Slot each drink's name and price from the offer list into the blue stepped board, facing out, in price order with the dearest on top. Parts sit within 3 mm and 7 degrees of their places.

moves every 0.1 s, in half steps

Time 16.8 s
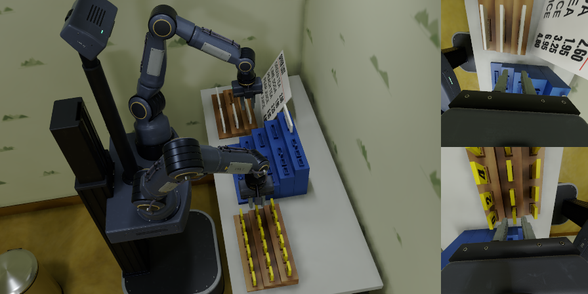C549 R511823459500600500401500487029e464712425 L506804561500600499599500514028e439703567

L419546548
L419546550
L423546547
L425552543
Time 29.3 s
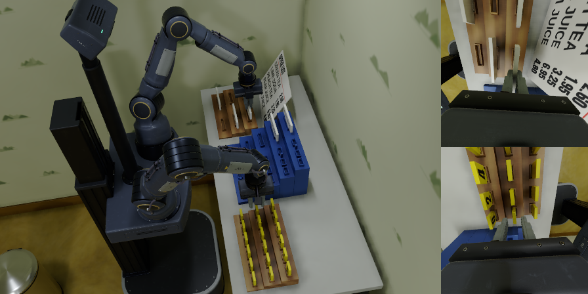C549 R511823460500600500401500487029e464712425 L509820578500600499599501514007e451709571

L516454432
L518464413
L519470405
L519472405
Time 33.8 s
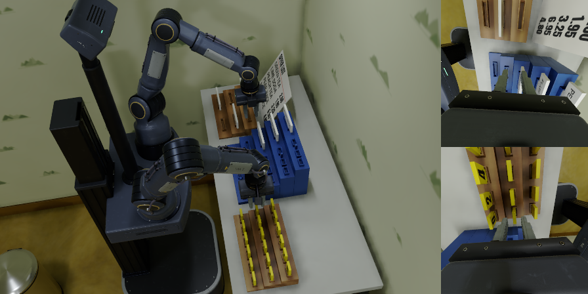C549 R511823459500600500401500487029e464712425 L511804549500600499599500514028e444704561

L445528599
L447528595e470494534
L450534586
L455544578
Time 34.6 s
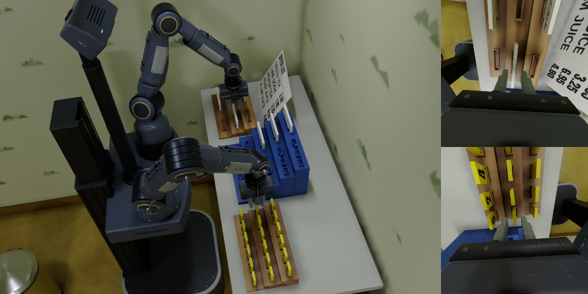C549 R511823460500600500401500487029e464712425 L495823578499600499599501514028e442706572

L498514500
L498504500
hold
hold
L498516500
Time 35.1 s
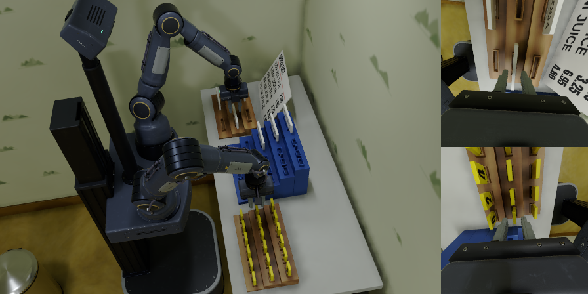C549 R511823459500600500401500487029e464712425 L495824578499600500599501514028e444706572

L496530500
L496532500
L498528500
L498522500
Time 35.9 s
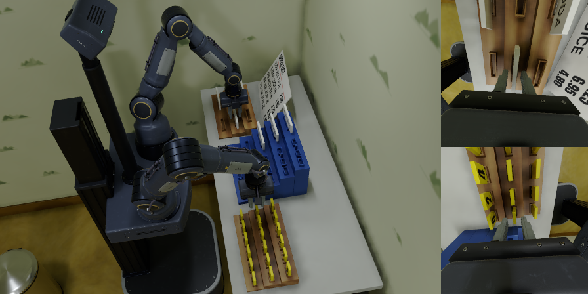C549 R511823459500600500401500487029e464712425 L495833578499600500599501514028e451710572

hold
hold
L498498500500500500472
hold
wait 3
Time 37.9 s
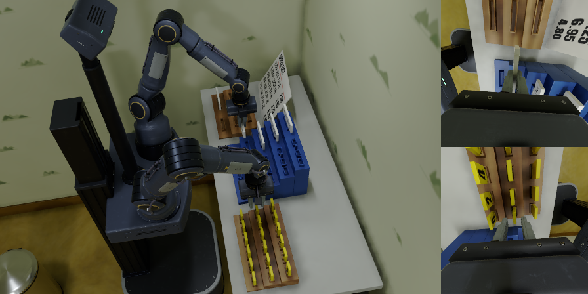C549 R511823459500600500401500487029e464712425 L502818550499600500599501514007e446705558

L520488409
L514510432
L509522461
L504522485e516508478
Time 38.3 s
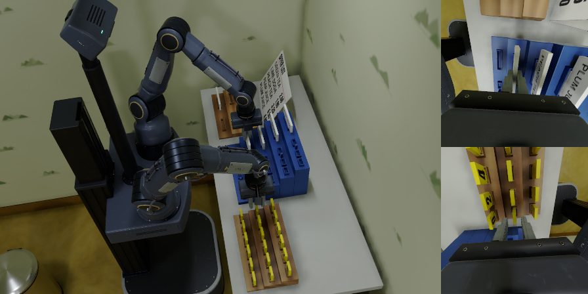C549 R511823459500600500401500487029e464712425 L506817533499600500599501514007e451707550

L500514498e509504487
L498510502
L498506502
hold
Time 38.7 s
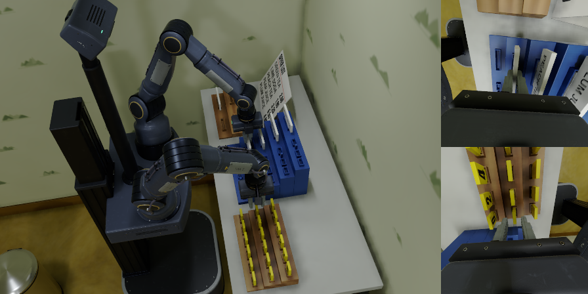C549 R511823459500600500401500487029e464712425 L506821532499600500599501514007e452708548

hold
L498500500
L498504502
L498508502
L498508502
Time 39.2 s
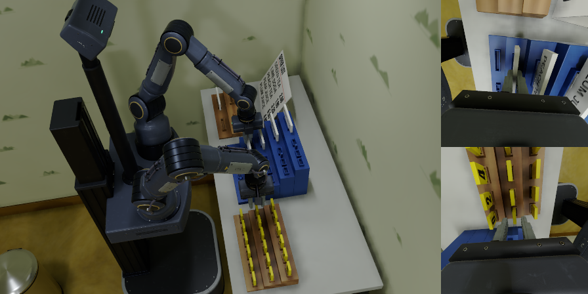C549 R511823459500600500401500487029e464712425 L506821532499600500599501514007e453708548

L498512500
L498514500
L498516500
L498514500
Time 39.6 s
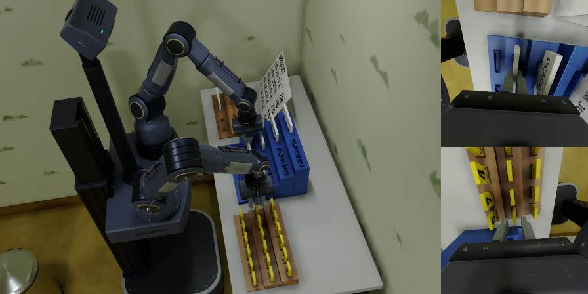C549 R511823459500600500401500487029e464712425 L506824532499600500599501514007e455709548

L498508500500500498500
L498502500
hold
hold
L498502500500500500521
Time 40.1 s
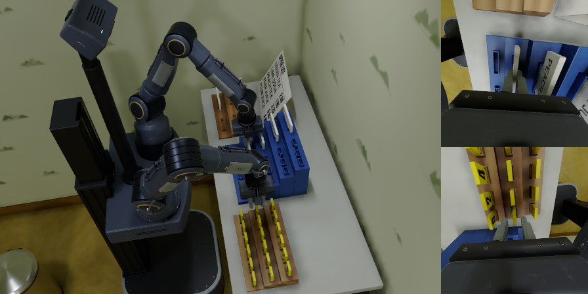C549 R511823459500600500401500487029e464712425 L506826532500600500599500514007e455709547

hold
hold
hold
hold
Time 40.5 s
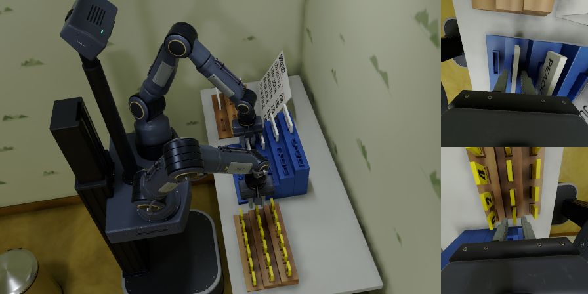C549 R511823459500600500401500487029e464712425 L506826532500600500599500514028e456710547

hold
L498484502
L498458502
L497436510
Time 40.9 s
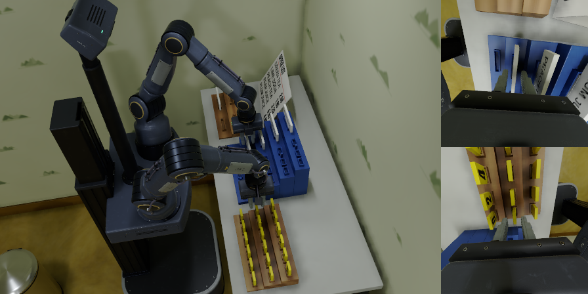C549 R511823459500600500401500487029e464712425 L506823532500600500599500514028e453708548

L497420527
L498430551
L497454579
L496476599
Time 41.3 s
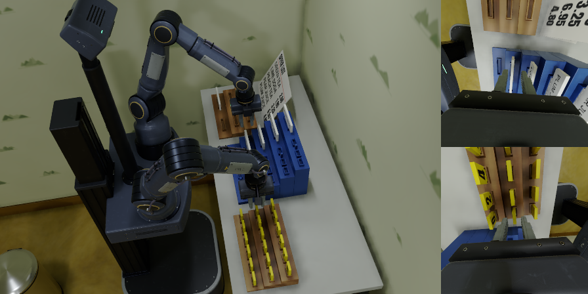C549 R511823459500600500401500487029e464712425 L506808545500600500599500514028e444704557

L494490605
L496496603
L496500599e495502529
L496502599e497504525
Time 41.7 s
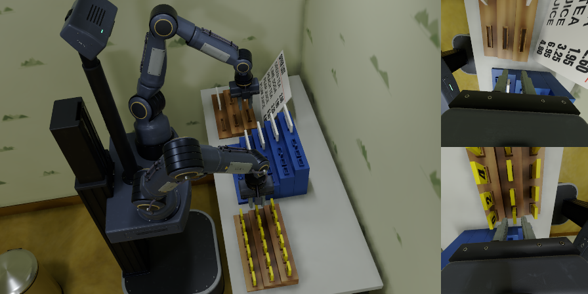C549 R511823459500600500401500487029e464712425 L506807565500600499599500514028e441704566

L496504601
L496506601
L496508601
L496510603
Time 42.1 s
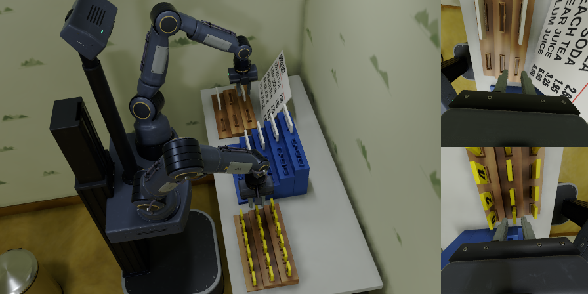C549 R511823459500600500401500487029e464712425 L505809589500600499599500514028e442706573

L494510599
L493512597
L495516597
L497526579
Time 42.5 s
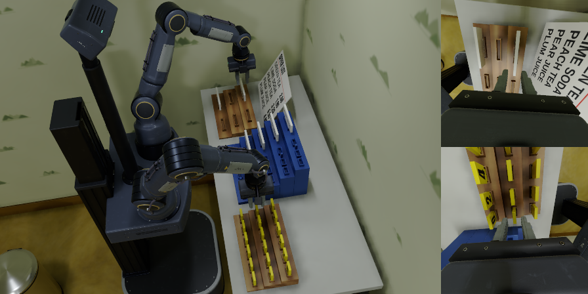C549 R511823460500600500401500487029e464712425 L504813611500600499599501514028e446710580

L497538547
L496538521
L499526506e520510500
L498514500
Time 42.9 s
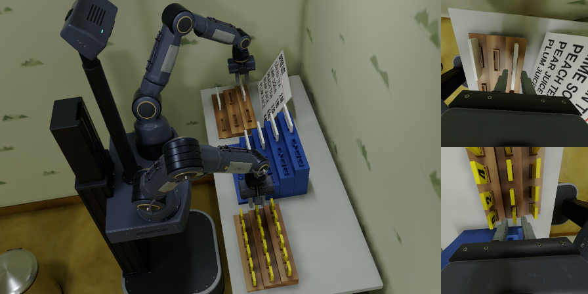C549 R511823460500600500401500487029e464712425 L504820615500600500599500514028e450713583

hold
hold
hold
L498514500
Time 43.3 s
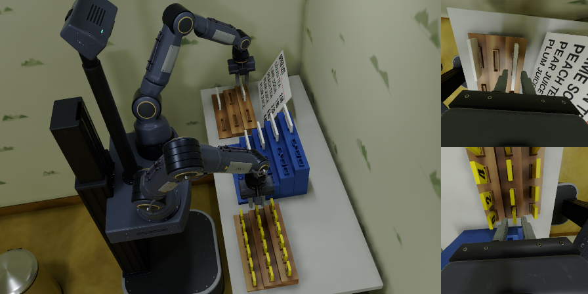C549 R511823460500600500401500487029e464712425 L504820615500600500599500514028e451713582

L498530498
L498534498
L498528500
L498520500
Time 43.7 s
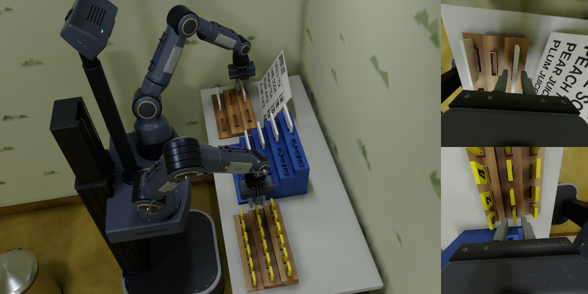C549 R511823460500600500401500487029e464712425 L504828615500600500599500514028e454716584

L498512498
L500508498
hold
L498500500
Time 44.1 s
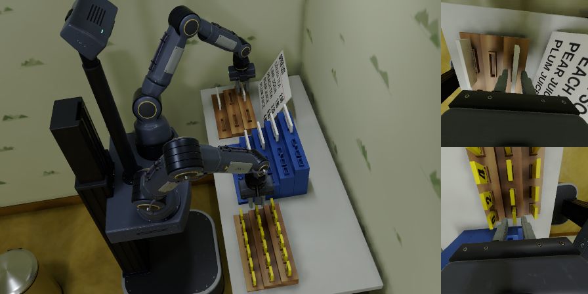C549 R511823460500600500401500487029e464712425 L504829615500600500599500514028e455717584

hold
hold
hold
L498498498500500500472
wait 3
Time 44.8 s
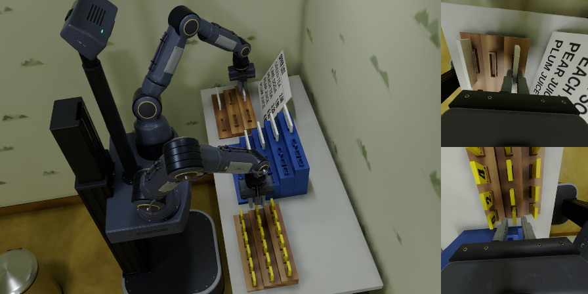C549 R511823460500600500401500487029e464712425 L504829615500600500599500514008e455717584

hold
hold
L500488500
L500468500
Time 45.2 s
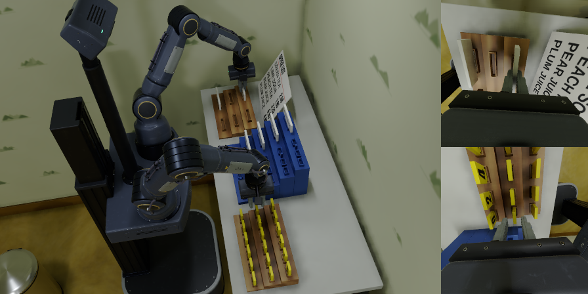C549 R511823460500600500401500487029e464712425 L504828615500600500599500514007e455717584

L496454482
L493448455
L489462425
L487484403
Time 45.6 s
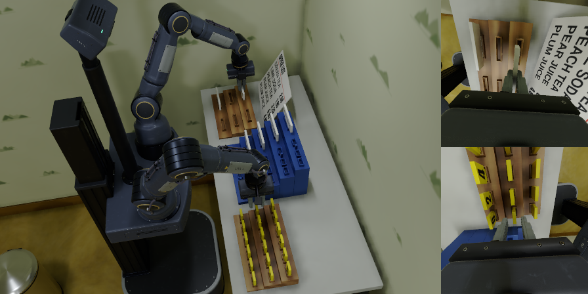C549 R511823460500600500401500487029e464712425 L502819603500600500599500514007e448711580

L485500389
L485504389e489482459
L483506389e493484457
L483506389
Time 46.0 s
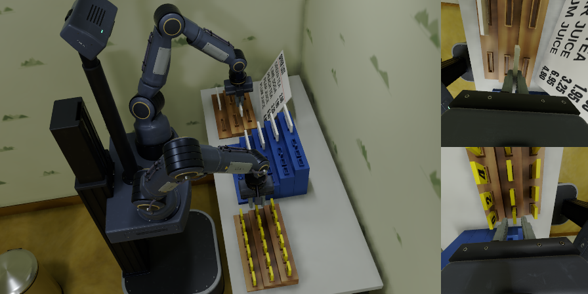C549 R511823459500600500401500487029e464712425 L499820580500600500599500514007e445706571

L483506389
L485506387
L485506387
L484506385
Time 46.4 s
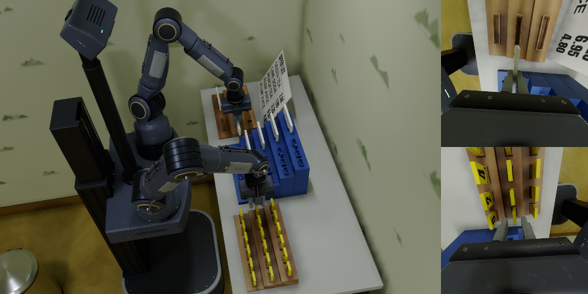C549 R511823459500600500401500487029e464712425 L497822555500600500599500514007e445704562

L483504389
L485504389e505500439
L487514405
L490528433
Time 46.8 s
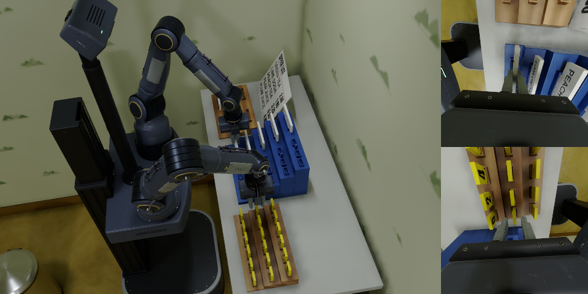C549 R511823459500600500401500487029e464712425 L494825533500600500599500514007e446705549

L494534462
L496526486
L498516498
L498510502
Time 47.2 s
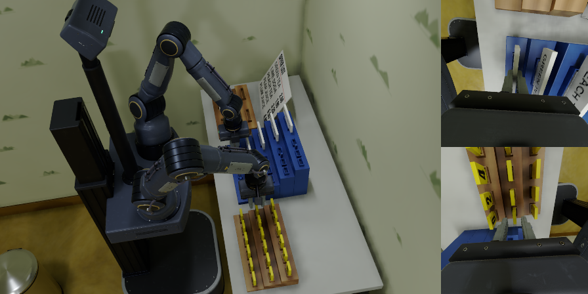C549 R511823459500600500401500487029e464712425 L493830530500600500599500514007e450707545

L498506502
hold
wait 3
L498500500
L498504500
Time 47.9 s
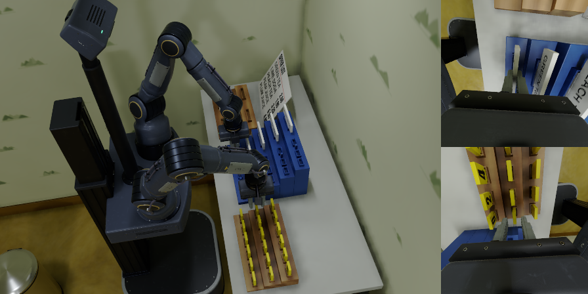C549 R511823459500600500401500487029e464712425 L493831530500600500599500514007e451707545

L498506500
L498506502
L498510502
L498512500
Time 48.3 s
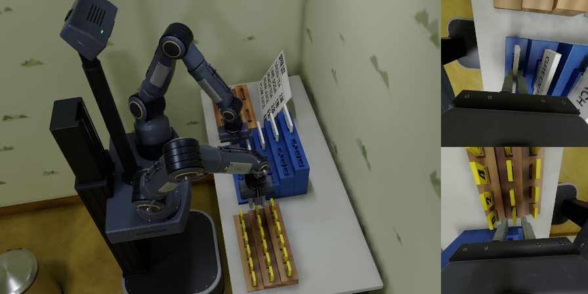C549 R511823459500600500401500487029e464712425 L493833530500600500599500514007e453708544

L498512500
L498512500
L498508500
L500504500
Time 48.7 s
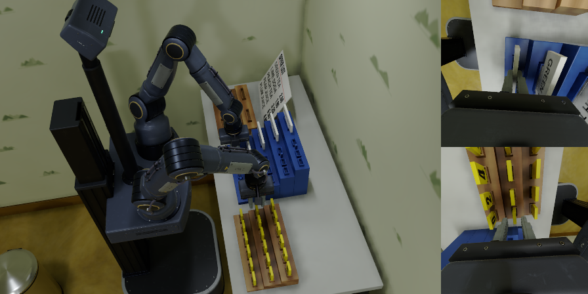C549 R511823459500600500401500487029e464712425 L493835530500600500599500514007e455709543

hold
hold
L498500500500500500521
hold
hold
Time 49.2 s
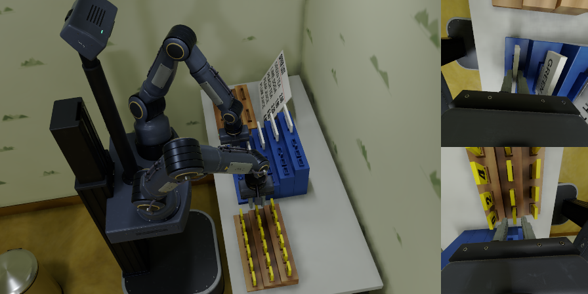C549 R511823459500600500401500487029e464712425 L493835530499600500599501514017e455710543

hold
hold
hold
L500494500
L500472500
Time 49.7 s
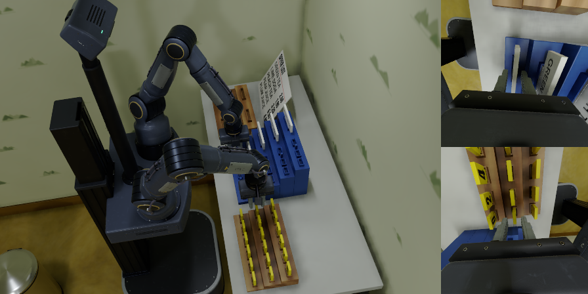C549 R511823459500600500401500487029e464712425 L493835530499600500599501514028e455710543

L498446504
L494422515
L489412529
L482420556e428472555
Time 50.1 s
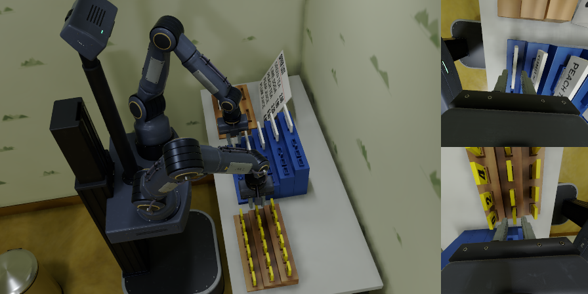C549 R511823459500600500401500487029e464712425 L493820533500600500599500514028e443703551

L477438579
L472450590
L473456592
L471460596
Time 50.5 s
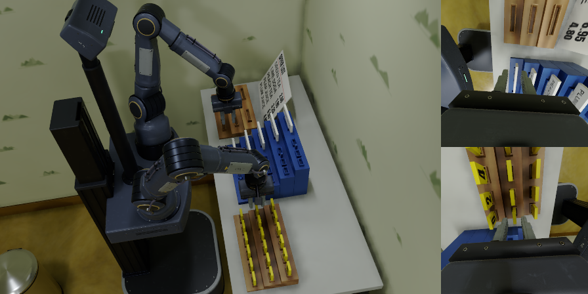C549 R511823459500600500401500487029e464712425 L488809548500600499599500514028e428700565

L471462600
L471464598
L473468596
L478492573
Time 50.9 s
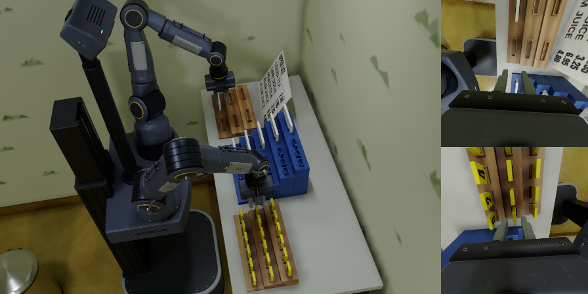C549 R511823459500600500401500487029e464712425 L483801569500600499599500514028e415701577

L485516546
L492516519
L497506506
hold
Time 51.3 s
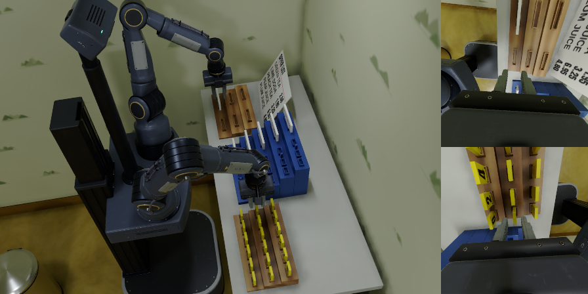C549 R511823459500600500401500487029e464712425 L480803578499600499599501514028e415701577

hold
R498516500500498500500
R500532498
R500538498
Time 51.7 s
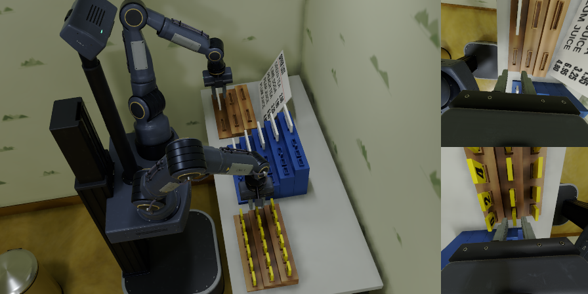C549 R511827459500600500401500486029e467713425 L480803578499600500599501514028e415701577

R498530498
R498520500
R498514500
R498508500
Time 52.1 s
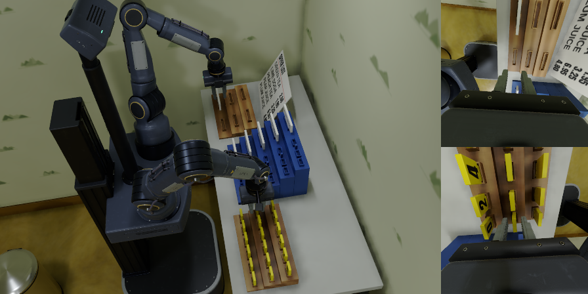C549 R511832459500600500401500486029e470715426 L480803578499600500599501514028e415701577

R500504500
hold
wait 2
R498498498500500500471
hold
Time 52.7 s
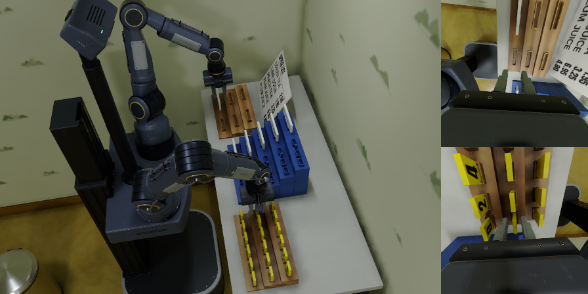C549 R511833459500600500401500486029e471716426 L480803578499600500599501514028e415701577

hold
hold
hold
hold
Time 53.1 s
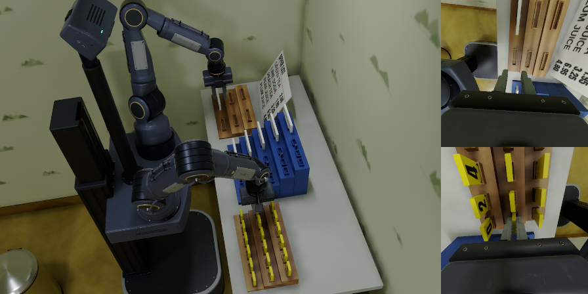C549 R511833459500600500401500486007e471716426 L480803578499600500599501514028e415701577

R498490500
R498472502
R501452506
R508434515
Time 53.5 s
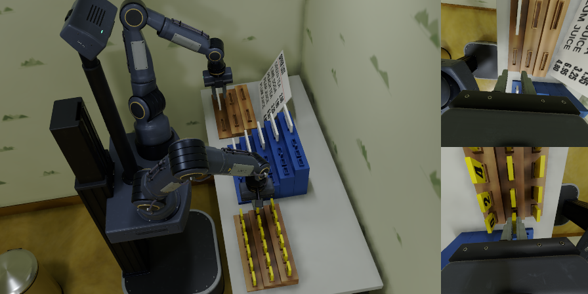C549 R511825460500600500401500486007e467714425 L480803578499600500599501514028e415701577

R520428532
R536434552
R546442565
R549450571
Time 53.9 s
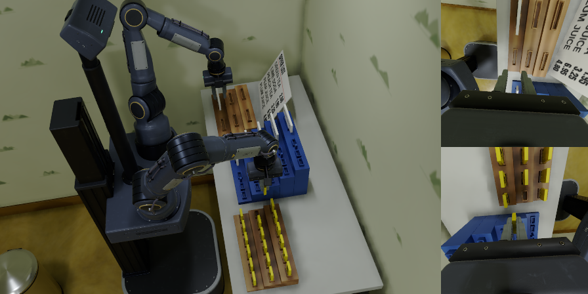C549 R520812472500600500401500486007e467712429 L480803578499600500599501514028e415701577

R551452573
R551452573
R549450575
R549450573
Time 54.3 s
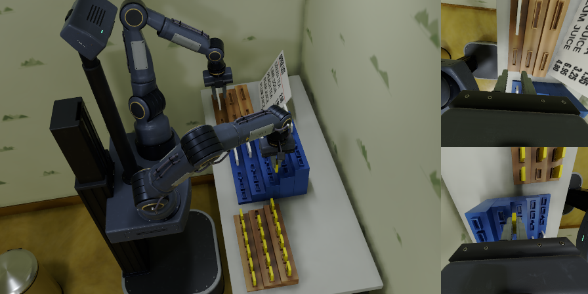C549 R531801488500600500401500486007e475715437 L480803578499600500599501514028e415701577

R551450571
R551450571
R549452573
R549454571
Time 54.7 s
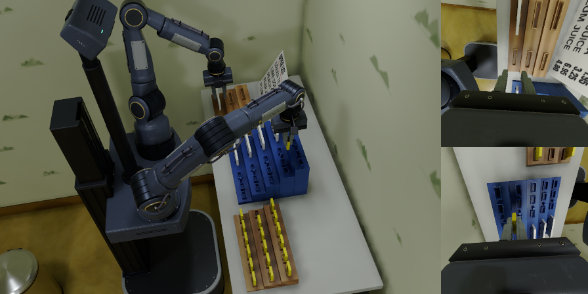C549 R542791504499600500401499486007e484721450 L480803578499600500599501514028e415701577

R543468561
R532496547
R519514528
R507518509
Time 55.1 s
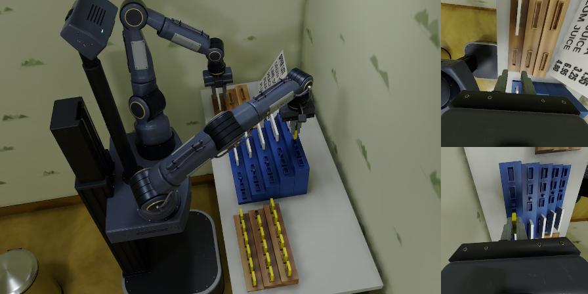C549 R549790513500600500401500486007e490727461 L480803578499600500599501514028e415701577

R500512500
R498510498
hold
R498502498500502500500
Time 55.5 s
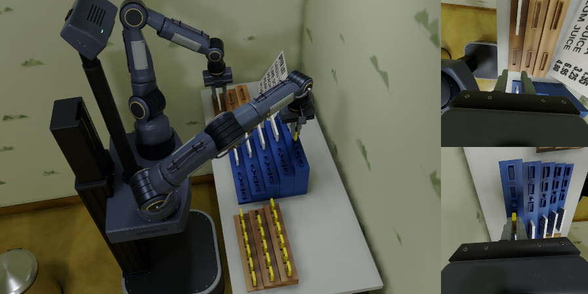C549 R549792513500600500401500486007e490728461 L480803578499600500599501514028e414701577

hold
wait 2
R498500496
R497504494
R498508496
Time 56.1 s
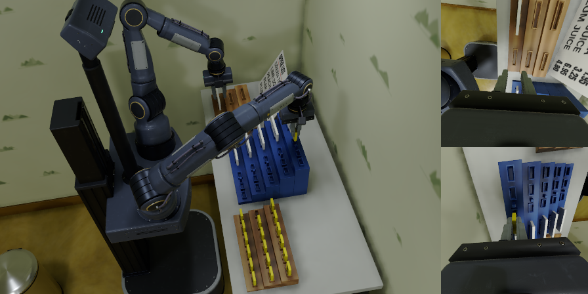C549 R548793512500600500401500487007e490728460 L480803578499600500599501514028e415701577

R498510498
R498514498
R498518498
R498518498
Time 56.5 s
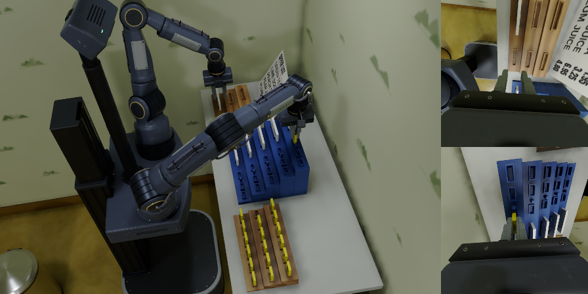C549 R548796512500600500401500487007e490728460 L480803578499600500599501514028e415701577

R498514498
R498510498
hold
hold
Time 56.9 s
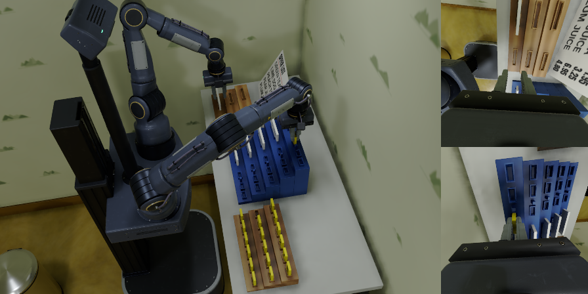C549 R548799512500600500401500487007e491729460 L480803578499600500599501514028e415701577

hold
R498500498500500500521
hold
hold
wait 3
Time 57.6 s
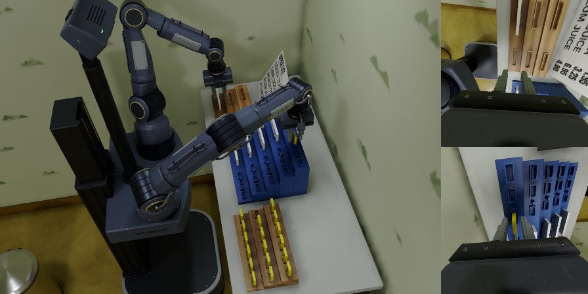C549 R548799512500600500401500487028e491729460 L480803578499600500599501514028e415701577

hold
hold
R500484500
R500458498
R491436493
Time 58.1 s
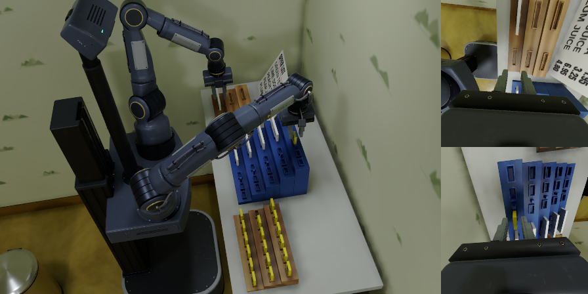C549 R548793512500600500401500487028e490728460 L480803578499600500599501514028e415701577

R480428480
R466450464
R449496444e466462435
R438532433e463464424
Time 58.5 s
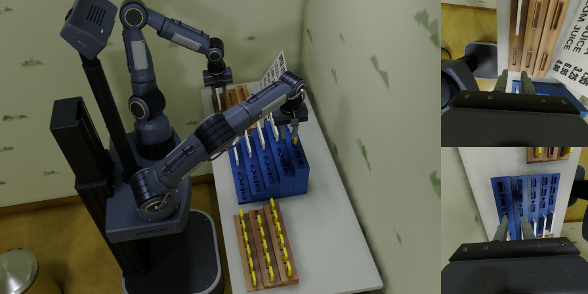C549 R540787503500600500401500487028e484721452 L480803578499600500599501514028e415701577

R434546431
R434548433
R436550431
R436548433
